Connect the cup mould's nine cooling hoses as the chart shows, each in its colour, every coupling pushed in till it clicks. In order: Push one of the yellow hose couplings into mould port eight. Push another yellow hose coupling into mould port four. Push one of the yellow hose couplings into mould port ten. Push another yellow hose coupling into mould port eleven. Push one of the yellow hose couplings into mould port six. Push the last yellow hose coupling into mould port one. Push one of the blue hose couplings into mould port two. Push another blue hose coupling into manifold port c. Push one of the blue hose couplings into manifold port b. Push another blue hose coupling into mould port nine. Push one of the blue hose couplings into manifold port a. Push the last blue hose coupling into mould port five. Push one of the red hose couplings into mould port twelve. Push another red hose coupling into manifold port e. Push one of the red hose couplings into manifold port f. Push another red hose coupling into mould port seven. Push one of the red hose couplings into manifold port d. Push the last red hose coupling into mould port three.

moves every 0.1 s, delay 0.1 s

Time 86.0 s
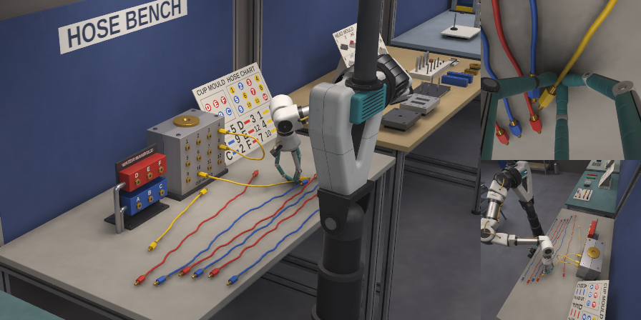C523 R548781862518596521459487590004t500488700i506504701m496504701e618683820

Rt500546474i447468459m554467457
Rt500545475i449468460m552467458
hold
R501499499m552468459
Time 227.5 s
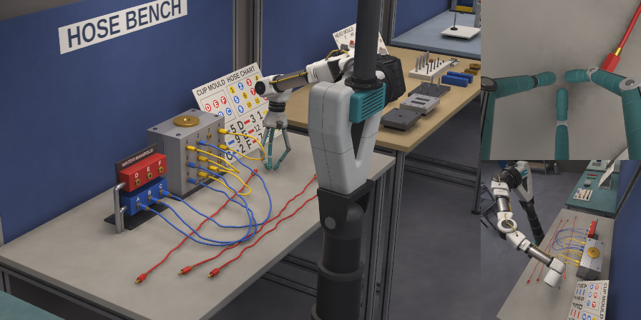C523 R530780887492598484408499540014t500486700i512507700m489507700e582670827

R501498497t500499500i501501500m499501500
R508499503500501500500t500493500i506503500m494503500
R518500510501503501500t500488500i511506500m489506500
R521500512501504501500t500485500i514508500m486508500
Rt500485500i514508500m486508500
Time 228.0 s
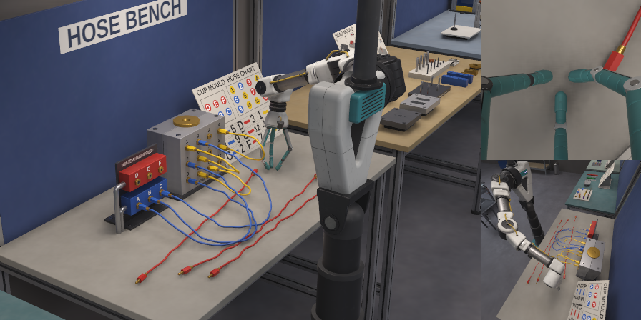C523 R532781889492598485409499541033t500476700i520511700m480511700e583671826

R509497503t500490500
R504495499
R502487497501500499500m498501500
R501477496503500499500
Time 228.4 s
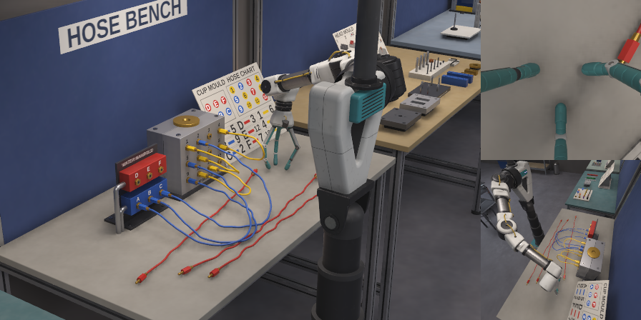C523 R535781891491598485410498543059t500464700i531518700m469518700e584671826

R501473493508500498500
R500474488514500497500
R499479483519501496500e548475503
R498483480522501496500e545478500
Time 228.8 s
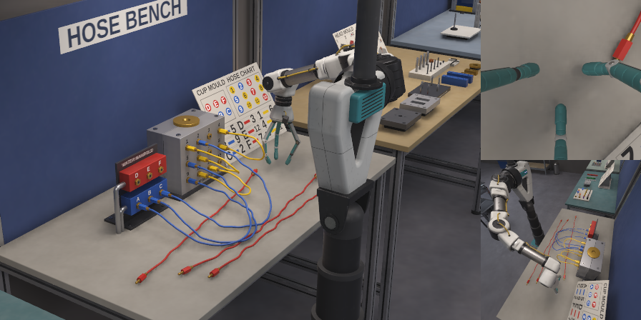C523 R535774890494600494410497542060t500464700i531518700m469518699e597663828

R497486479523502497500
R497488480522502497500
R497490483519502498500
R497492486515501498500
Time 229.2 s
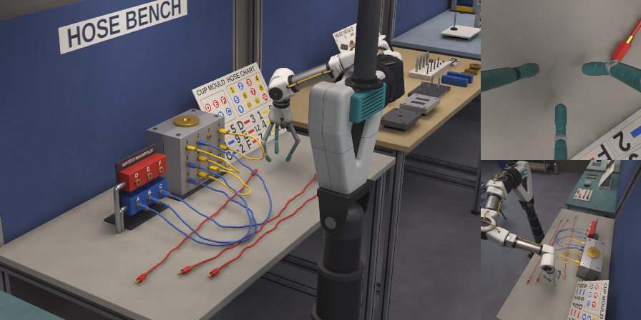C523 R535770886499598517410491543060t500464700i531518700m469518699e608659828

R497494491510501499500
R498496494
hold
hold
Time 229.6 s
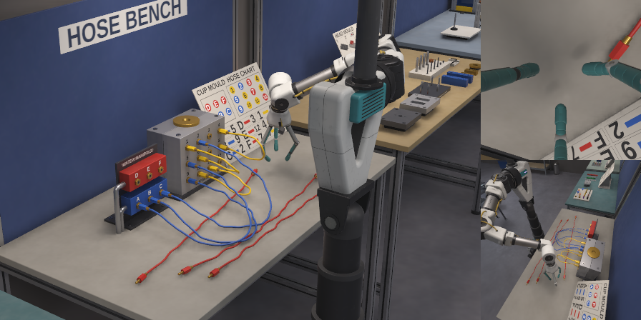C523 R534768885500596528410488543060t500464700i531518700m469518699e610659827

R501498498
hold
Rt500501500i499499500m501500500
R496499497498498501500t500507500i494497500m506497500
R491500496494497503500t500512500i489494500m510494500
